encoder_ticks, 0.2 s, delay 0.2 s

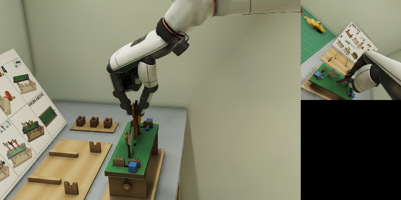R joints 2 -17 112 -18 54 -21, 546 -20 203, 4 -14 -99, 100 6 3, 0, tips 21 53 176, 23 76 178, 9 64 89, -14 61 79, -31 59 72. Torso joints 316. Base. Camera 301 630 534, 27 -87 -41, -96 -29 -1
2075,1850,3324,1844,2657,1810,0,21,53,176,23,76,178,9,64,89,-14,61,79,-31,59,72,316,0,0,2048

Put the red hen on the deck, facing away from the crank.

2074,1852,3327,1845,2655,1810,0,22,62,173,24,69,176,9,64,89,-14,61,79,-30,59,72,316,0,0,2048
